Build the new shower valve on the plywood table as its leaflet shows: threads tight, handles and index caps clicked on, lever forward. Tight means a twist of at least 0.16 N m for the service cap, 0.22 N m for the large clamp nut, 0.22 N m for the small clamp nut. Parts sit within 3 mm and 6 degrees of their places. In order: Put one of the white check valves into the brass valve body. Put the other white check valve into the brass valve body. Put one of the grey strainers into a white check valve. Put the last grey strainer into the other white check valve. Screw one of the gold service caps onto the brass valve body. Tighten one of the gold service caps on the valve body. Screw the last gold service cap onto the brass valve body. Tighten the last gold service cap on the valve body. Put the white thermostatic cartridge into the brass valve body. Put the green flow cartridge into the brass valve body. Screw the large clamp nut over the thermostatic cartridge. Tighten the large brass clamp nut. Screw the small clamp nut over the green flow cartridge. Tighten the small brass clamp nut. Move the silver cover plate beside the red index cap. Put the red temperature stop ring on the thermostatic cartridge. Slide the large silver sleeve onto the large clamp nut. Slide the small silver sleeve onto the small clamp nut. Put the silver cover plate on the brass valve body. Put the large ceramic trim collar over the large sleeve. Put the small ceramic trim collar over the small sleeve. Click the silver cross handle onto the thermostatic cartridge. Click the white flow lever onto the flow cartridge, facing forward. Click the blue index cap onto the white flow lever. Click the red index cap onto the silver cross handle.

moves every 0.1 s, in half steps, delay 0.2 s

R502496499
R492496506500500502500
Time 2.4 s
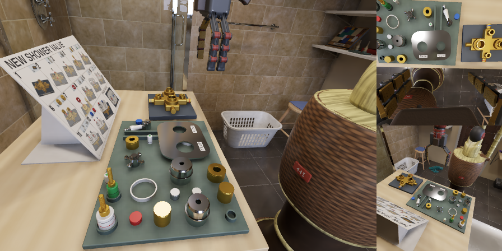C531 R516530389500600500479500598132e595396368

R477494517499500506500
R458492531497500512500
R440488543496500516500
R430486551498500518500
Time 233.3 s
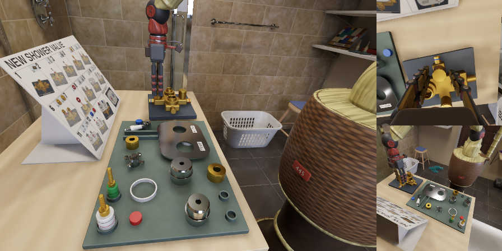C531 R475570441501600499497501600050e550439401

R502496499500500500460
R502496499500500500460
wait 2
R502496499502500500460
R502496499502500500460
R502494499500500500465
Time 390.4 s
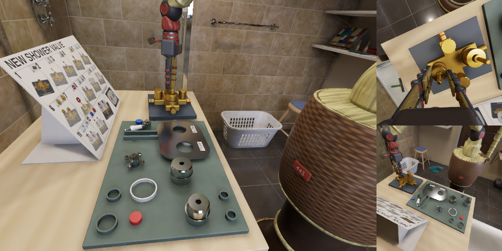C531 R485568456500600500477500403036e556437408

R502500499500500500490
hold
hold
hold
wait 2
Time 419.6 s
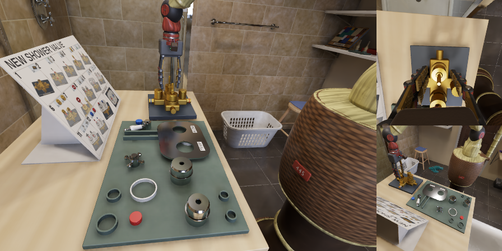C531 R485569456500600500595500532056e556437408

R502494500500440500500
R502496499500438500500
R504496499500438502500
R504496499500438502500
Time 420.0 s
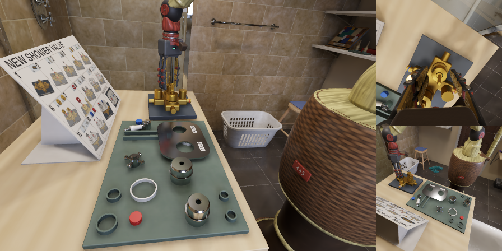C531 R485568456500600499570500571056e556437408

R502496499500438500500
R500496498500438500500
R500496498500448500500
R502496499500472500500
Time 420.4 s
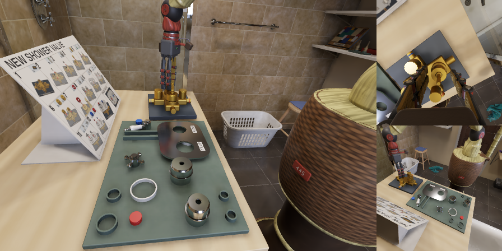C531 R485569456500600499525501597056e556437409

R505496497
hold
hold
hold
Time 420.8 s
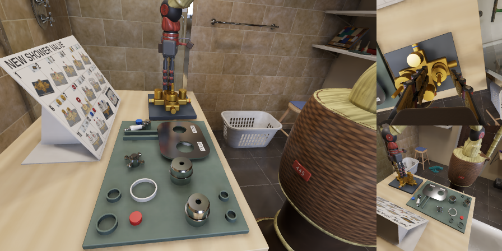C531 R485568456500600499507501600056e556437409

hold
hold
R502496499500500500460
R502496499500500500460
R502496499502500500460
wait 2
R502496499500500500460
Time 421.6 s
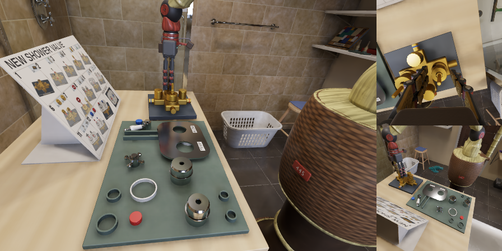C531 R485569456500600499507501600056e556437408

R502496499500500500460
R502496499500500500460
hold
hold
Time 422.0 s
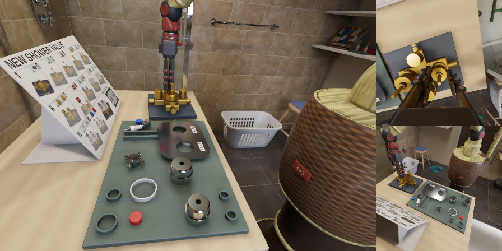C531 R485569456501600500507500600037e556437408

hold
hold
hold
hold
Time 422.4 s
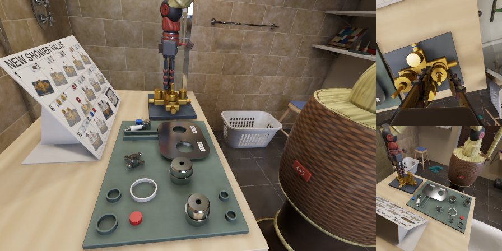C531 R485569456501600500507500600036e556437408

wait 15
R500496498500514502500
R502496499500544502500
R502496499500568500500
R500496498500578500500
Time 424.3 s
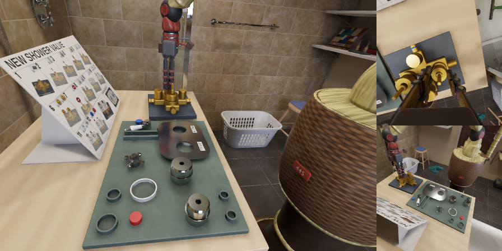C531 R485569456500600500515500599036e556437408

R502496499500580500500
R502496499500580500500
R502496499500580500500
R502496499500580500500
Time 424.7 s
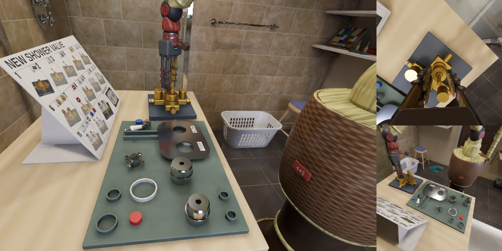C531 R485569456500600499572500569036e556437408

R502496499500580500500
R502496499500580500500
R502496499500578500500
R502496499500578500500
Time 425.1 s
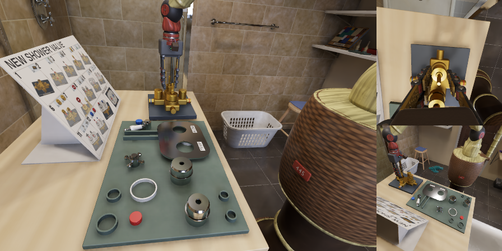C531 R485569456500600499597500523036e556437408

R502496499500580500500
R502496499500580500500
R502496499500580500500
R502496499500580500500
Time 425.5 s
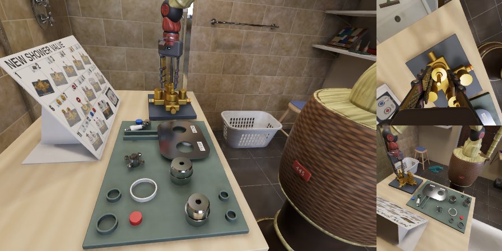C531 R485569456499600500594500465036e556437408

R502496499500580500500
R502496499500580500500
R502496499500580500500
R502496499500580500500
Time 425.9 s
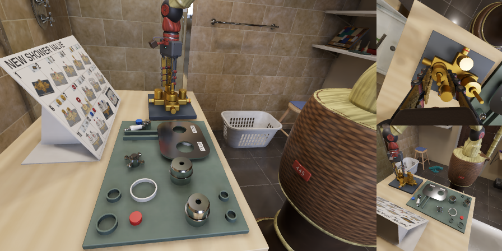C531 R485569456499600500557500418036e556437408

R502496499500580500500
R502496499500566500500
R502496499500536500500
hold
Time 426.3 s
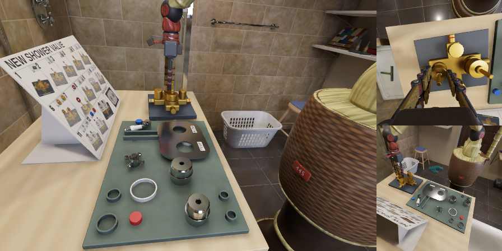C531 R485569456499600500502500400036e556437408

hold
R502496499500500500520
hold
hold
hold
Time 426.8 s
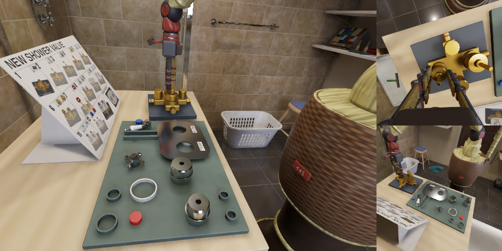C531 R485569456499600500493500400036e556437408

hold
hold
hold
hold
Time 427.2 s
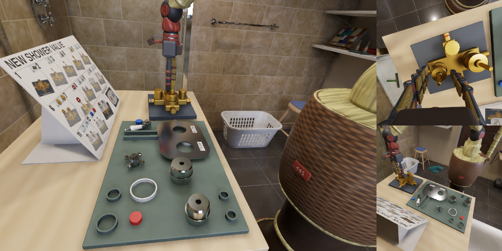C531 R485569456500600500493500400056e556437408

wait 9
R502496499500490500500
R502496499500466500500
R502496499500446500500
R502496499500440502500
R502496499500438502500
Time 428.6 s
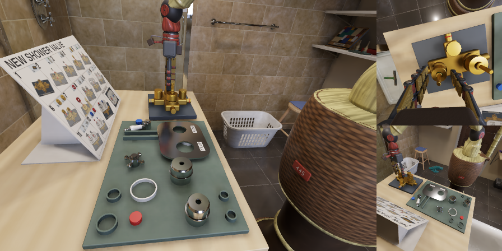C531 R485569456500600500509500400056e556437408

R504496499500438500500
R504496499500438500500
R502496499500440500500
R502496499500440500500
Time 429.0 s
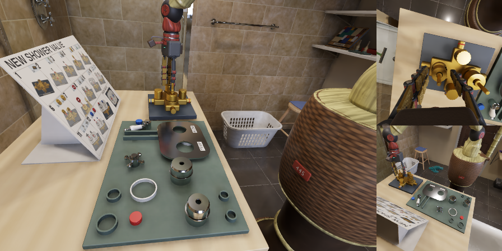C531 R485569456499600500553500415056e556437408

R502496499500438500500
R502496499500438502500
R502496499500438502500
R502496499502438500500
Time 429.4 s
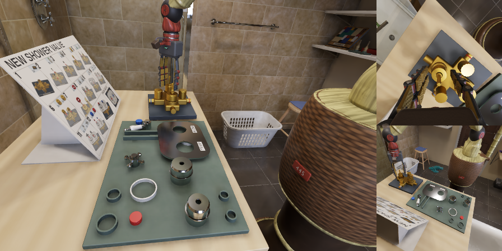C531 R485569456499600499585500448056e556437409

R502496499502438500500
R502496499500438500500
R502496499500440500500
R502496499500440500500
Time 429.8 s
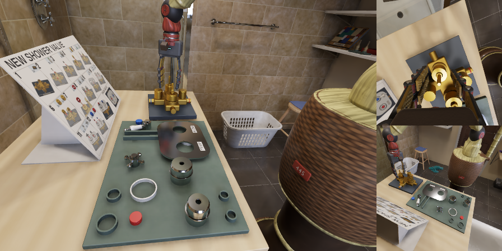C531 R485569456499600499599501486056e556437408

R502496499500438500500
R502494499500438500500
R502496499500438500500
R503496497500438500500
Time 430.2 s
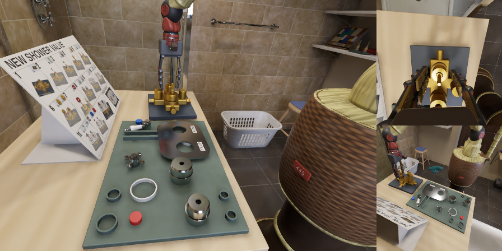C531 R485569456500600499593501538056e556437409

R505496497500440500500
R504496499500440500500
R504496499500438500500
R502496499500438502500
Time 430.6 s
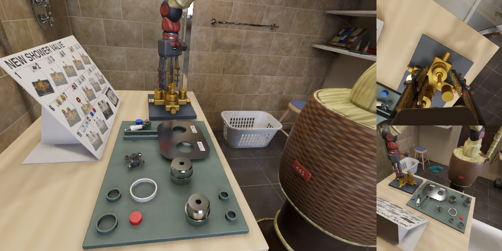C531 R485569455500600499570501571056e556437408

R500496498500438502500
R502496500500438500500
R502496499500448500500
R502496499500472500500
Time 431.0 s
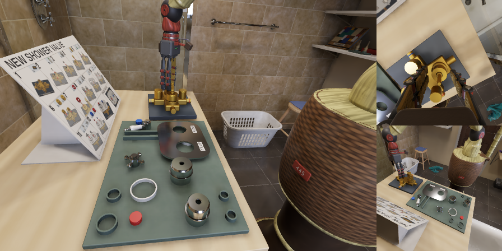C531 R485569456500600499525501597056e556437409

hold
hold
hold
R500496498
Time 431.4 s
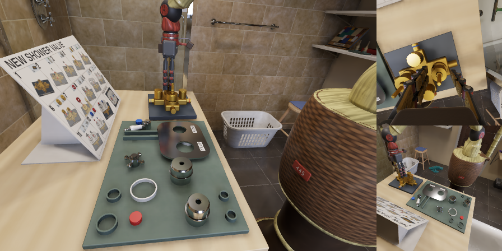C531 R485569456501600499507501600056e556438409

hold
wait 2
R502496499502500500460
R502496499502500500460
R503496497500500500460
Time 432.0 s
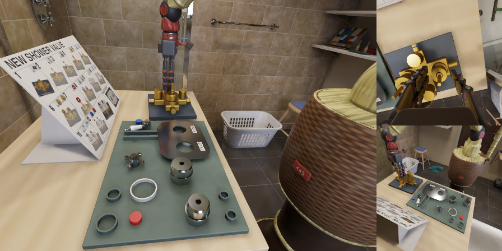C531 R485569456501600499507501600056e555438409

hold
R504496499500500500460
R502496499500500500460
R502496499500500502461
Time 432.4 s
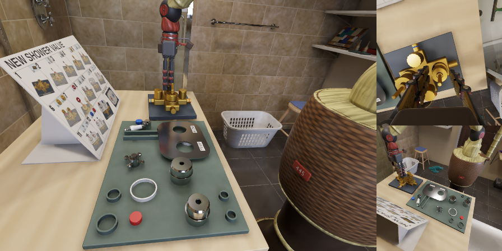C531 R485569455501600499507501600047e555438408

hold
R503496497500500500500
hold
hold
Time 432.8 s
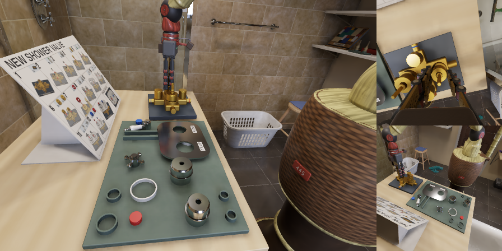C531 R485569456500600499507501600036e556437408

R502496499
hold
hold
hold
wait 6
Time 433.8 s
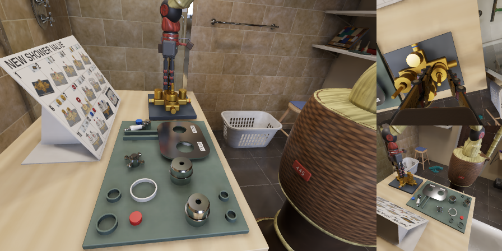C531 R485569456501600499507501600036e556437409

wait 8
R502496499500512500500
R502496499500544500500
R502496499500570500500
R502496499500578500500
R502496499500580500500
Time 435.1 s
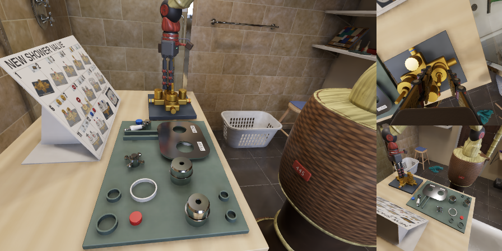C531 R485569456501600499535501594036e556437409

R502496499500580500500
R502496499500580500500
R502496499500580500500
R502496499500580500500
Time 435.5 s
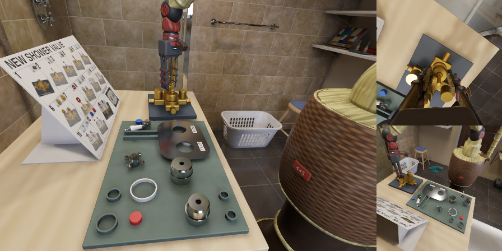C531 R485569456500600499582501557036e556437409

R502496499500578500500
R502496499500578500500
R502496499500580500500
R502496499500580500500
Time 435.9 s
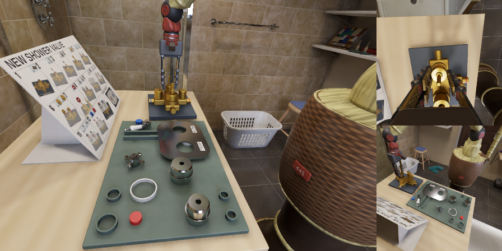C531 R485569456499600499600501502036e556437409

R502496499500580500500
R502496499500580500500
R502496499500580500500
R502496499500580500500
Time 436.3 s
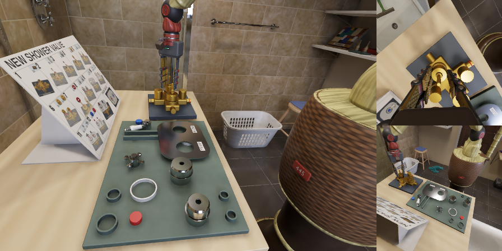C531 R485569456499600500583501445036e556437408

R502496499500580500500
R502496499500580500500
R502496499500580500500
R502496499500578500500
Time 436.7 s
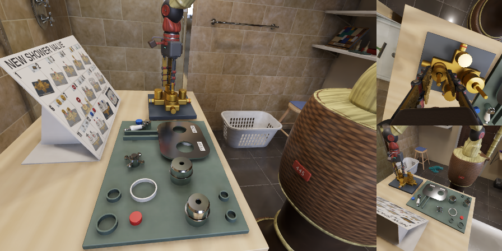C531 R485569456499600500545501410036e556437408

R502496499500566500500
R502496499500538500500
hold
hold
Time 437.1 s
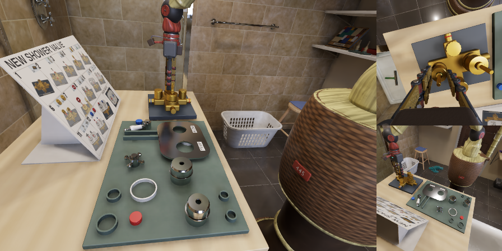C531 R485569456499600501493501400036e556437408

R502496499500500500520
hold
hold
hold
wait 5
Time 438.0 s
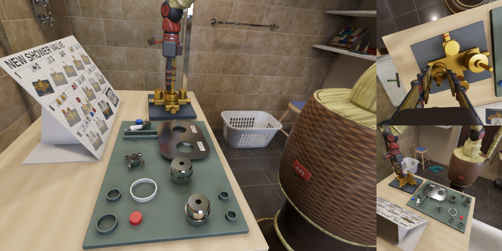C531 R485569456499600501492501400038e556437408

hold
hold
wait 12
R502496499500490500500
R502496499500466500500
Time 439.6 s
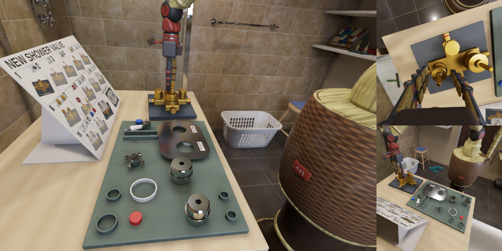C531 R485569456499600501492501400056e556437408

R502496499500446500500
R502496499500440502500
R502496499500438502500
R502496499500438500500
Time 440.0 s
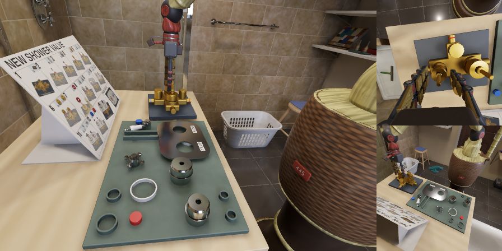C531 R485569456499600501515501401056e556437408

R502496499500438500500
R502496499500438500500
R504496499500440500500
R502496499500440500500
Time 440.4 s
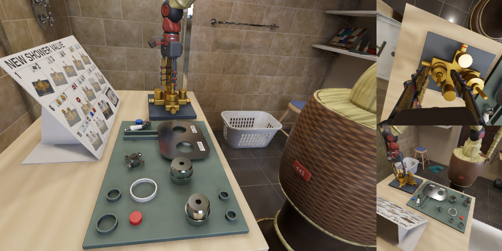C531 R485569456499600500562500422056e556437408

R502496499500438502500
R502494500500438502500
R502494500502438500500
R500496498502438500500
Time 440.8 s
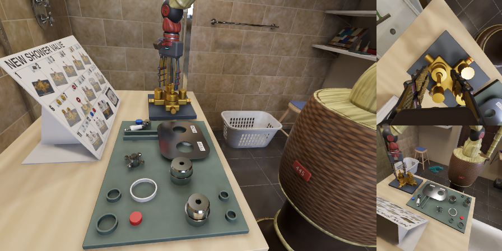C531 R485569456499600499588501453056e556437409

R501498496500438500500
R503496497500440500500
R502496499500440500500
R504496499500438500500
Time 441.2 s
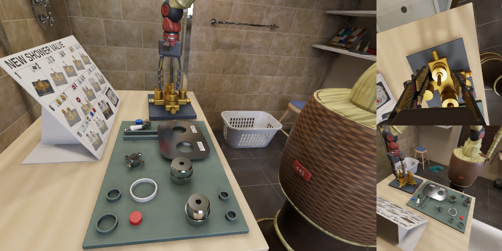C531 R485569456499600499600501498056e556437409

R504496499500438500500
R502496499500438500500
R502496499500438500500
R502496499500440500500
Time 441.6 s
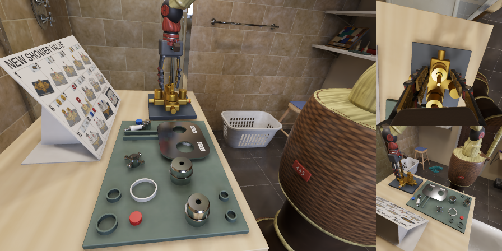C531 R485569456500600498588501548056e556437409

R502496499500440500500
R502496499500438500500
R502496499500438502500
R502496499500438502500
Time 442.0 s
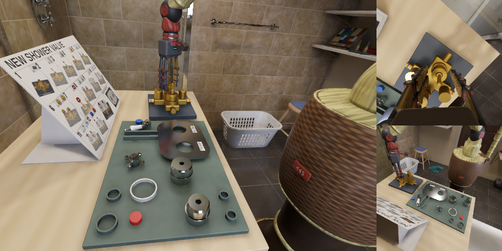C531 R485569456501600498562501578056e556438409

R502496499500438500500
R502496499500448500500
R502496499500472500500
hold
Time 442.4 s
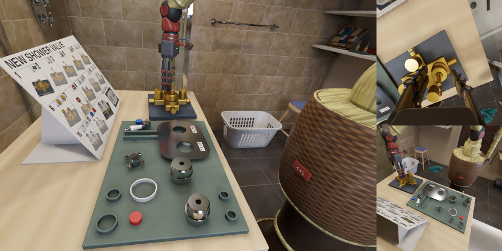C531 R485569456501600498520502598056e555438409

hold
hold
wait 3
R502496499502500500460
R502496499502500500460
